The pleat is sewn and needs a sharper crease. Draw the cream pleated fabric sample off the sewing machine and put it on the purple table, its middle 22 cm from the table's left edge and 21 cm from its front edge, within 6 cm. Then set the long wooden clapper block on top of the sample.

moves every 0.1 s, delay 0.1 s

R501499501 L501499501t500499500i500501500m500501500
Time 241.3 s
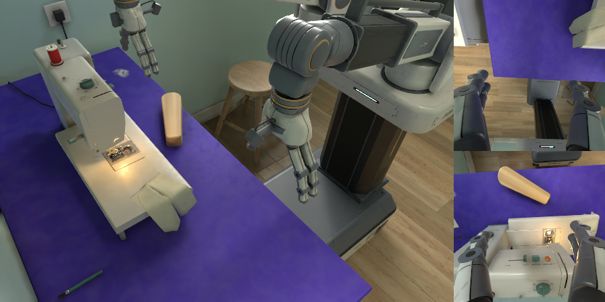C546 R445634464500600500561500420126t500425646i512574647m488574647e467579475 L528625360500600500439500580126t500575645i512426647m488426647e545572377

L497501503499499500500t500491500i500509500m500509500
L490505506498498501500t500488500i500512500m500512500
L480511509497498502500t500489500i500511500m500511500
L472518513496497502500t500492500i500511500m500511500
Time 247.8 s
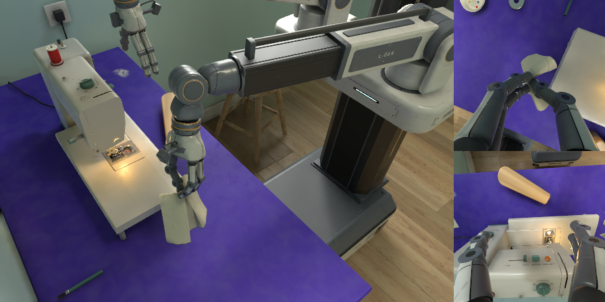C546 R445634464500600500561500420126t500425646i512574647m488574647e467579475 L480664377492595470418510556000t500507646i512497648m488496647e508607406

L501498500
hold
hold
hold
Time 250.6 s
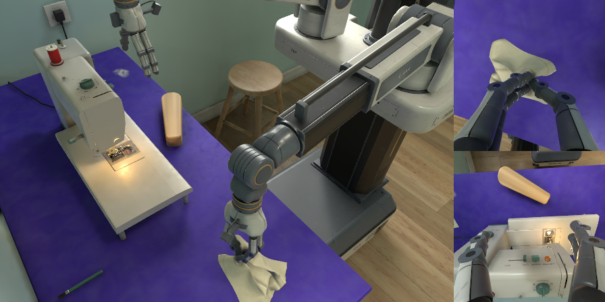C546 R445634464500600500561500420126t500425646i512574647m488574647e467579475 L511688352496598482418507557000t500507646i512497648m488496647e533625379

L480514514503500499500
L484514511503500499500
L492515506
L500515500
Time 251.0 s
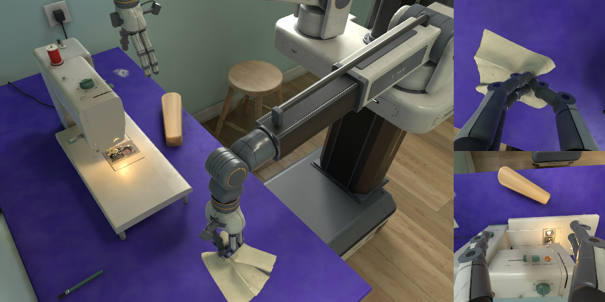C546 R445634464500600500561500420126t500425646i512574647m488574647e467579475 L502695358498599486419507558000t500507646i512497648m488496647e523631382

L505513497
L506511497
L505505498
L502501500
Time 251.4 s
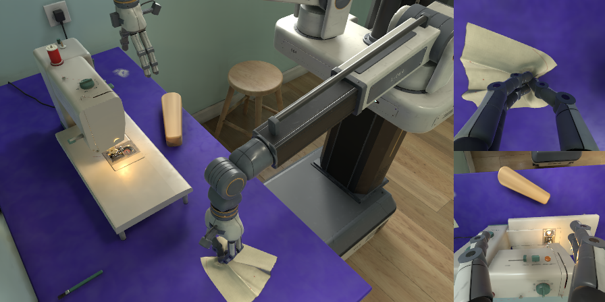C546 R445634464500600500561500420126t500425646i512574647m488574647e467579475 L503701357498599486419507558000t500507646i512497648m488496647e524636381

L501501500
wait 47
Lt500474484i500521488m500520489
Lt500488492i500507494m500506495
Lt500511498i500485499m500486499
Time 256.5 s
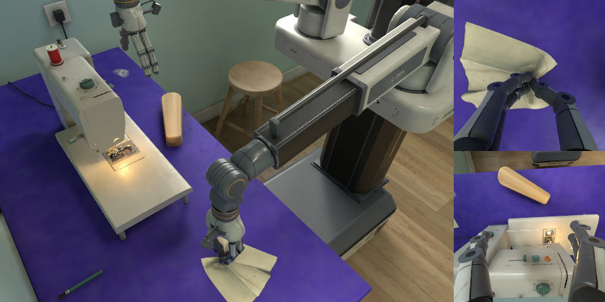C546 R445634464500600500561500420126t500425646i512574647m488574647e467579475 L503701357498599486419507558000t500507646i512497648m488496647e524636381

Lt500521499i500476499m500479499
Lt500527500i500476500m500476500
Lt500526501i500481500m500481501
Lt500520500i500490500m500490501
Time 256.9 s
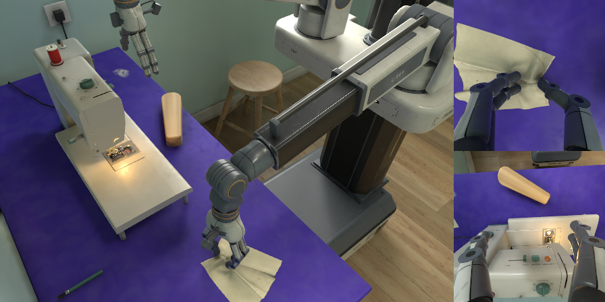C546 R445634464500600500561500420126t500425646i512574647m488574647e467579475 L503702357498599486419507558033t500526644i512476646m488476646e524636381

Lt500514500
Lt500511500i500499500
Lt500495500i500504499m500504499
Lt500482499i500511498m500511498
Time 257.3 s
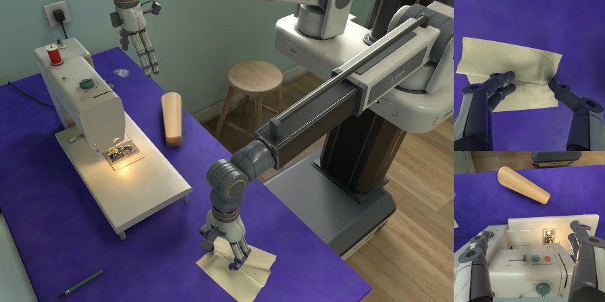C546 R445634464500600500561500420126t500425646i512574647m488574647e467579475 L503702357498599486419506558055t500541644i512469646m488469647e524636381

Lt500472495i500517496m500517495
Lt500474494i500517496m500517496
Lt500486497i500511498m500511498
Lt500498501i500504501m500504501
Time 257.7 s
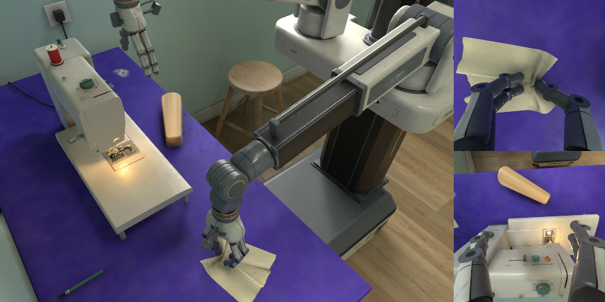C546 R445634464500600500561500420126t500425646i512574647m488574647e467579475 L503702357498599486419507558011t500514640i512486643m488486643e524637381

R500499506 L501493501500501500500t500506503i500497502m500497502
R498499514 L501483502500503500500t500520506i500482505m500482505
R496499525 L499473507500506500500t500534505i500468504m500466504
R494499536 L496467513501508500500t500535503i500468503m500465502
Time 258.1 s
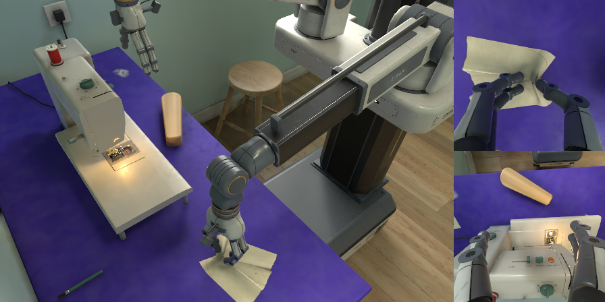C546 R444634468500600500561500420126t500425646i512574647m488574647e466579477 L503698358498599486420507560028t500524644i512479646m488479646e524634381

R492499543 L495469516501512500500i500474499m500474499
R490497546 L495476517501515499500t500512499
R490497546 L494481519501518499500
R490497547 L493482522501519499500
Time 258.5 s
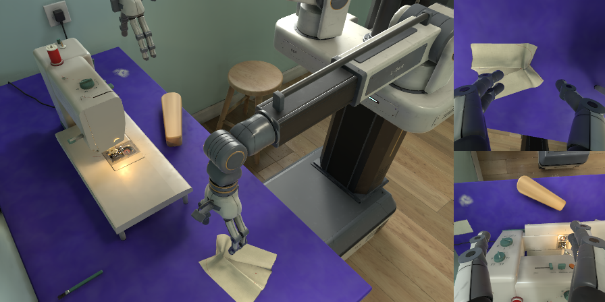C546 R440634486500600500561500420126t500425646i512574647m488574647e464579491 L501686365496599488434507574087t500553646i512449647m488449647e524624386

R490498547 L492481524501519500500
R490499546 L491481527501518500500i500499500
R490500545 L491482530501518499500
R490499545 L489483535501519499500
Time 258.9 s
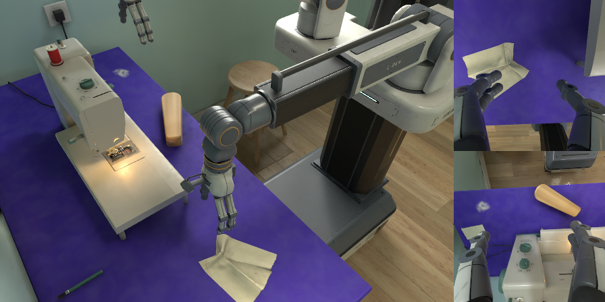C546 R435634506500600500561500420126t500425646i512574647m488574647e460579508 L497679375494599490457506590089t500554646i512447646m488448646e522618393

R490499544 L489486535501519500500
R492498541 L490489533501518500500
R494498533 L491492531500518499500
R496498524 L491494529500519499500
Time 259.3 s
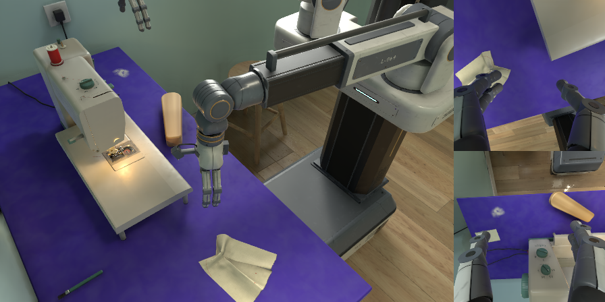C546 R431634524500600500561500420126t500425646i512574647m488574647e456579523 L492674390493599493483506598090t500554646i512447646m488448646e520613404

R497498514 L491495529500519499500
L490497532501519499500
L489498535501518499500
L489499536500518499500
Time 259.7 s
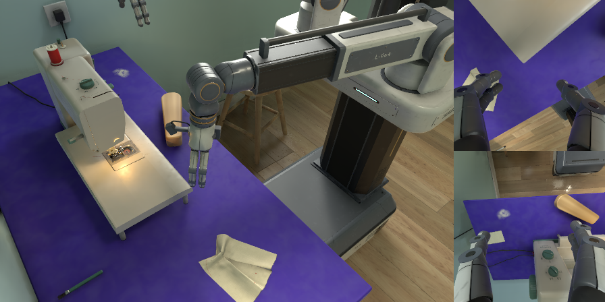C546 R430633529500600500561500420126t500425646i512574647m488574647e454579529 L487672404493600495512506599090t500554646i512447646m488448646e516611414

L489500537500519499500
L489499536500519499500
L489498536500518499500
L488498536500518499500
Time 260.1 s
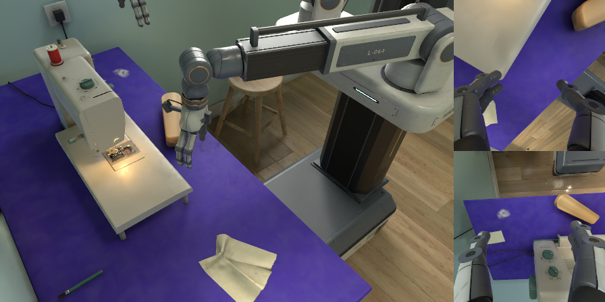C546 R430633529500600500561500420126t500425646i512574647m488574647e454579529 L482672419494600497539506592090t500554646i512447646m488448646e511612427

L487499536500519499500
L487499535500519499500
L488499535500519499500
L489499536501518499500
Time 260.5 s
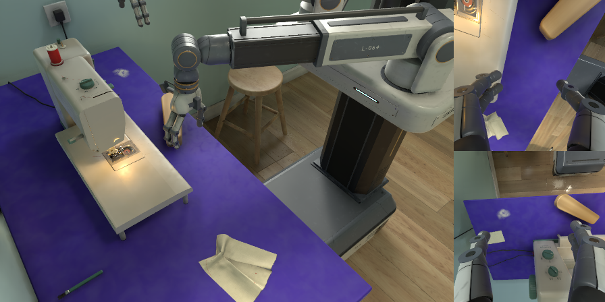C546 R430633529500600500561500420126t500425646i512574647m488574647e454579529 L477672435495600498563505577090t500554646i512447646m488448646e506611439

L489499536501518499500
L488498536500519499500
L488498535500519499500
L489498533500518499500
